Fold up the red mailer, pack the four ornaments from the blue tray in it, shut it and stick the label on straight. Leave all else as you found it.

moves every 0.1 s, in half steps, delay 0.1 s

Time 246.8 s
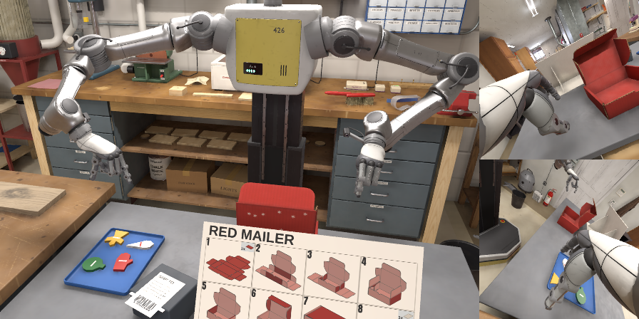C525 R404639516501600501596500472072t509490633i516610635m507547580r489543571e375561599 L584639496474589463518542589034t513484634i516414636m507453581r489456572e676571570

R511536466t501509500i500496500
R511534466t501505500i500495500
R512534468t501505500i500493500
R512534470499500502500t501505500i500495500
R514536469t501508500i500494500
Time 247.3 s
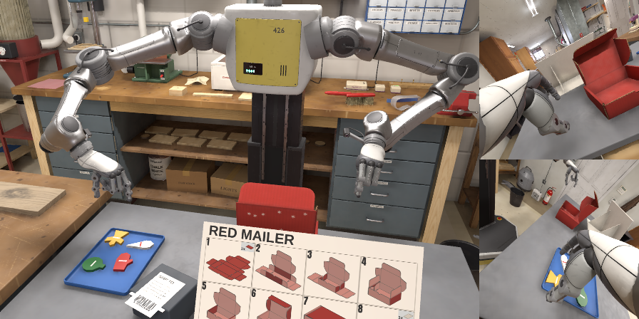C525 R407650506501600501596499472057t510500634i516600636m507547580r489543571e378569590 L584639496474589463518542589034t513484634i516414636m507453581r489456572e676571570

R514536467t502509497i500493498
R514534467t502510494i500491494
R514534467t503510491i500490491
R514536469501500502500t502509491i500491490
R513536472t500504498i500498500
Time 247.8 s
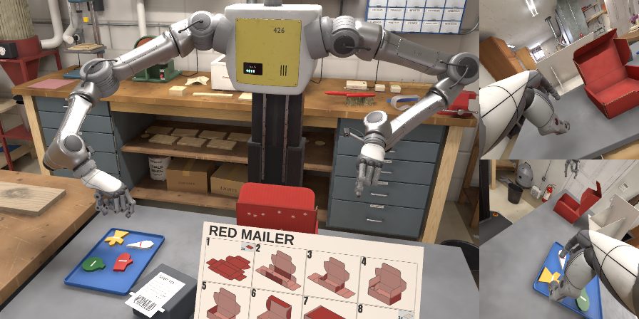C525 R410659498501600501596500472036t513515628i516588629m507547580r489543571e384577579 L584639496474589463518542589034t513484634i516414636m507453581r489456572e676571570

R508538483t500508500i501492500m500500498r500500498
R503538495t500498500i500498498m499500500r500500501
R499524502t500499497m500500501r500500501
Rt500499498i500501498m500500501
Rt501508498i501493498m500500499r500500499
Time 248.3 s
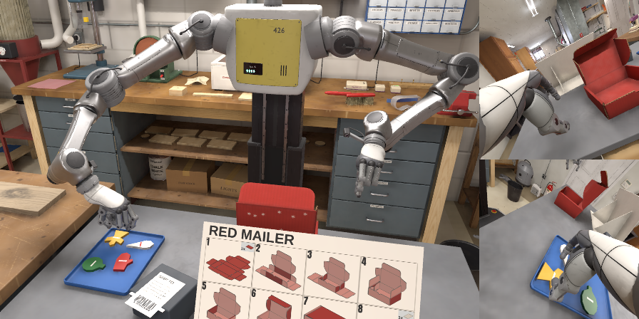C525 R412669493500600502596500472029t514519623i516581624m507547580r489543571e390584573 L584639496474589463518542589034t513484634i516414636m507453581r489456572e676571570

Rt500500499i500500499m500501500r500501500
Rt500499500i500502500m500500501r500500501
Rm500500501r500500501
hold
R499498502
hold
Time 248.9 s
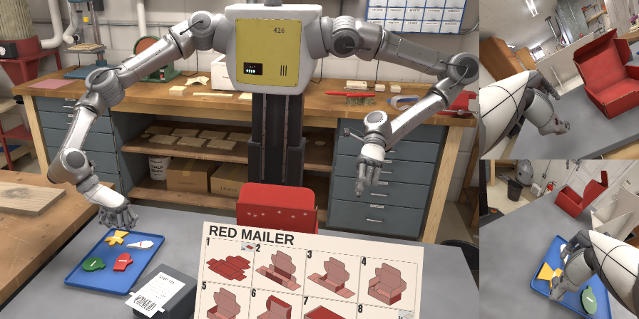C525 R412669493500600501596501472027t515520622i517580623m507547580r489543572e390584574 L584639496474589463518542589034t513484634i516414636m507453581r489456572e676571570

hold
hold
R499514502500502500500
R495530504
R497534505498502501500
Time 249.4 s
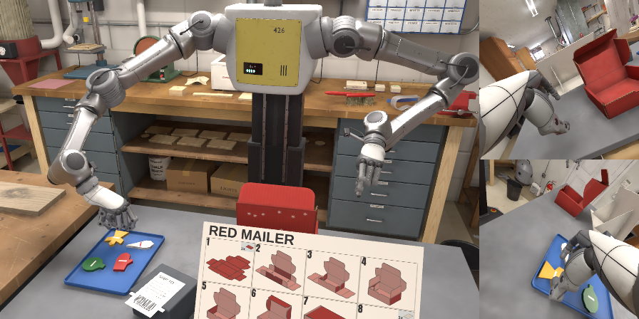C525 R411671494500600501596501471027t515520622i517581623m507547580r489543572e390584573 L584639496474589463518542589034t513484634i516414636m507453581r489456572e676571570

R501528504
R503518503
R504510501
R504508501
R502506501
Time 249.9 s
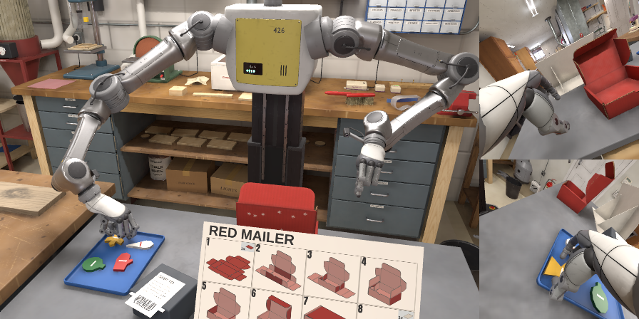C525 R411677494500600501596500470027t515521622i517581623m507547580r489543572e393589573 L584639496474589463518542589034t513484634i516414636m507453581r489456572e676571570

R501506502
hold
hold
Rt500502500i500498500
Rt501505500i500495500
R497502503
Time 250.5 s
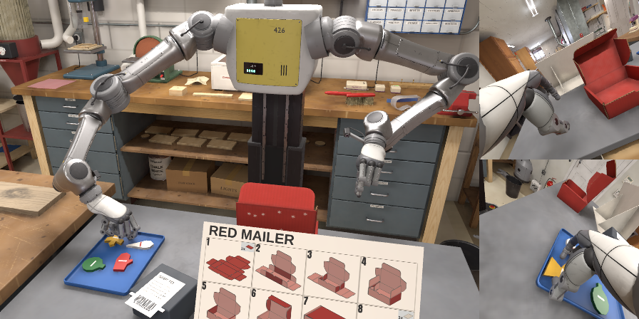C525 R412677493499600501596501470027t515521622i517580623m507547580r489543572e393589572 L584639496474589463518542589034t513484634i516414636m507453581r489456572e676571570

Rt501504500i501495500
Rt501504500i501496500
Rt501504500i501496500
Rt501504500i500496500
Rt501504500i500496501
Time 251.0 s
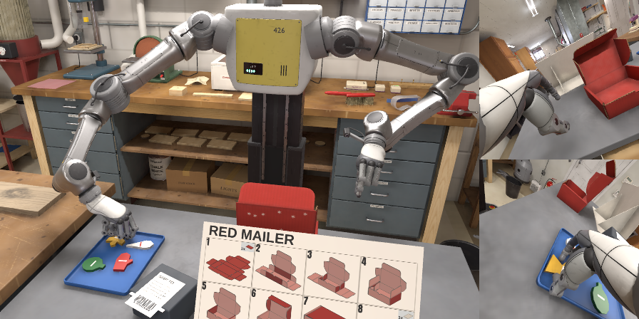C525 R411678493499600501596501470016t516528622i518573623m507547580r489543572e393589572 L584639496474589463518542589034t513484634i516414636m507453581r489456572e676571570

Rt501504500i500496501
Rt500501500i500501500
Rt500502499i500498499m500500499r500500498
Rt500504499i500496498m500500496r500500497
Rt500504499r500500497
Rt500504499i501496499m500500497r500500497
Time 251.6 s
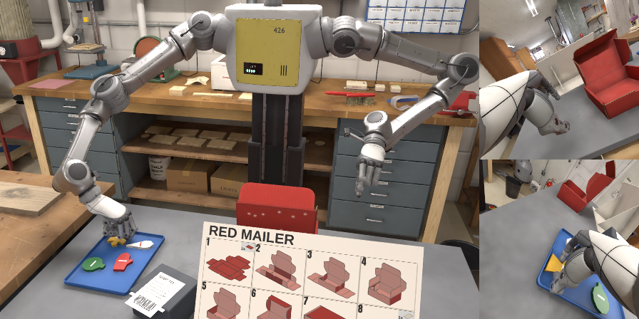C525 R412678493500600501596501470012t516530622i518570623m507547579r489544570e393589572 L584639496474589463518542589034t513484634i516414636m507453581r489456572e676571570

R499498504t500504499m500500497r500500497
R501492504t500504499m500500497r500500497
R501486502t500503499m500500497r500500497
R500482500t500502500i500498500m500500497r500501498
R501476502t500502500m500500499
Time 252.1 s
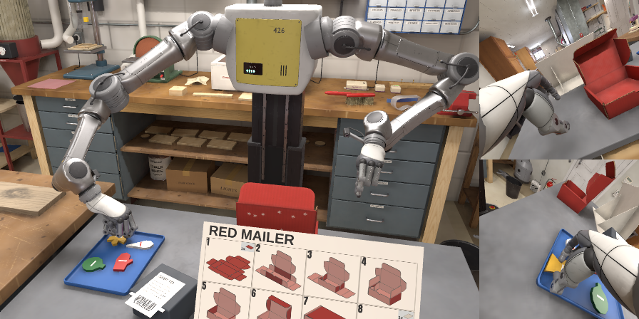C525 R411676494499600501596501470011t516531622i518570623m507547573r489544565e392588573 L584639496474589463518542589034t513484634i516414636m507453581r489456572e676571570

R504458501t500502500r500501500
R506444498t500503499i500497499m500500501r500500501
R506460500
R502484501
hold
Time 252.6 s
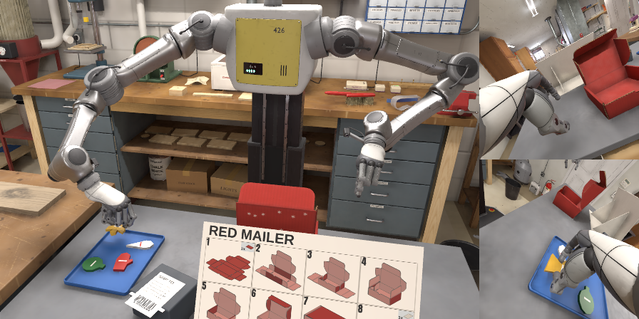C525 R412667493499600500596501470012t516531622i518570623m507547573r489544565e388582575 L584639496474589463518542589034t513484634i516414636m507453581r489456572e676571570

hold
hold
Re497484488
Re493464481
Re494458477
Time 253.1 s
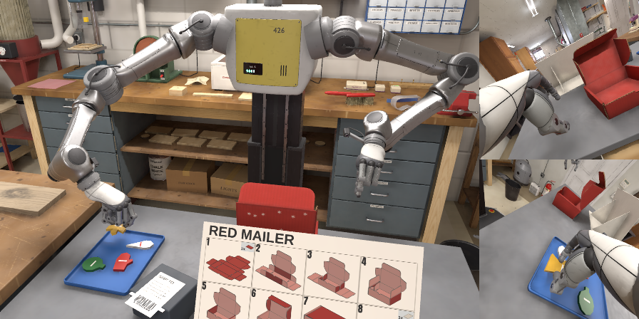C525 R413666493500600501596501471012t516531622i518570623m507547573r489544565e388581574 L584639496474589463518542589034t513484634i516414636m507453581r489456572e676571570

Re495460476
Re497460476
Re499460475
R501498502500500500500t500502500m500500501e503462474
Ri500499500e505464474
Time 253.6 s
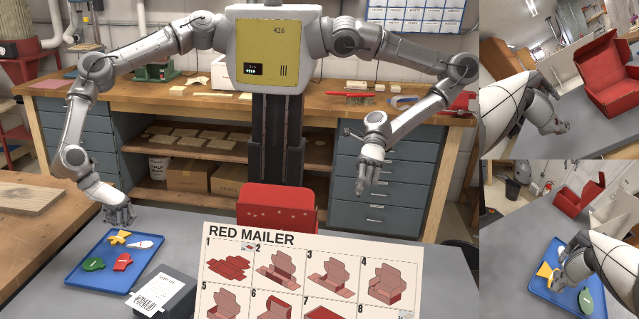C525 R412666493500600501596501470008t517533621i518567623m507547573r489544565e387569568 L584639496474589463518542589034t513484634i516414636m507453581r489456572e676571570

R501498502t500501501i500499501m500500507r500499507e502512501
Rt500503501i500497501
Rt500504501i500496501
Rt501505500i501495500r500500501
Rt501505500i501495500
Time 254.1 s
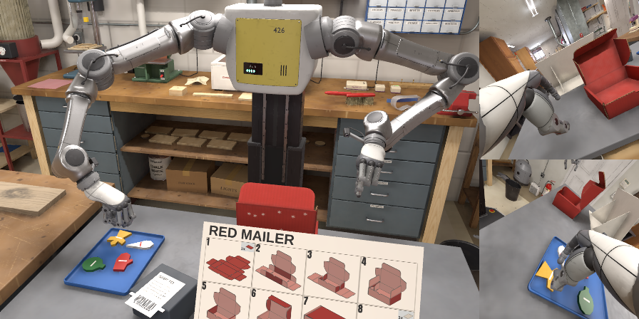C525 R412666493500600501596501471003t517536622i518565624m507547579r489543572e387568567 L584639496474589463518542589034t513484634i516414636m507453581r489456572e676571570

Rt501505500i501495500
Rt501505500i500495500
R501500504t499497500i499503500
R499506504500504500500t499495500i499505500
R497510505499506498500t500499500i500501500
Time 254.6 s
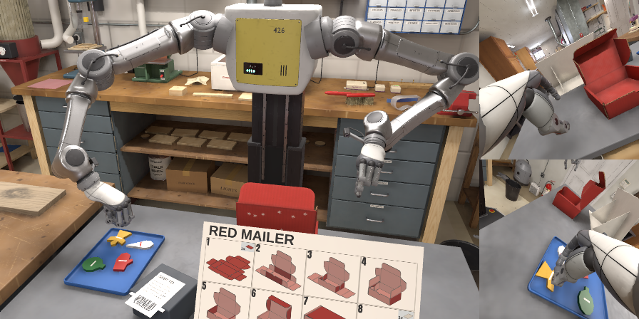C525 R412667493500600501596501471000t518542622i519559624m507547580r489543572e387568567 L584639496474589463518542589034t513484634i516414636m507453581r489456572e676571570

R498512507499506498500t500498500i500502500
R500512506499506498500t500498500i500502500
R499512504499506498500t499494500i499506500
R497512505498506499500t500499500i500501500
R499512502498506501500t499497500i499503500
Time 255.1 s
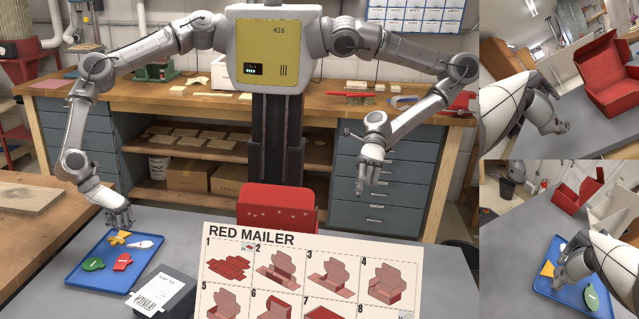C525 R412670494501600501594499466002t518538622i519564624m507547580r489543572e387571569 L584639496474589463518542589034t513484634i516414636m507453581r489456572e676571570

R499514502500506500500
R501522502t499495500i499505500
R502526501t499492500i499507500
R508518500t498490500i499510500
R510510499t498490500i499510500
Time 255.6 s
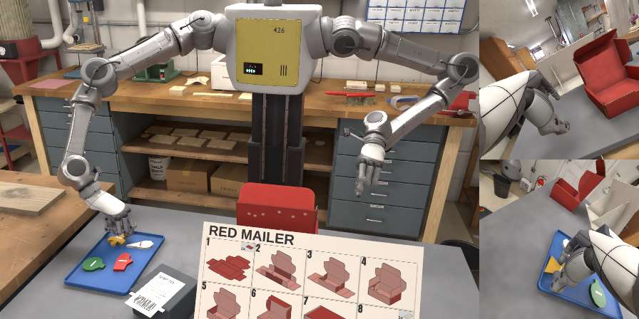C525 R412676494502600501592499462012t516531622i518571624m507547580r489543572e388575569 L584639496474589463518542589034t513484634i516414636m507453581r489456572e676571570

R510508499
R510506497i500503499
hold
R502504501
hold
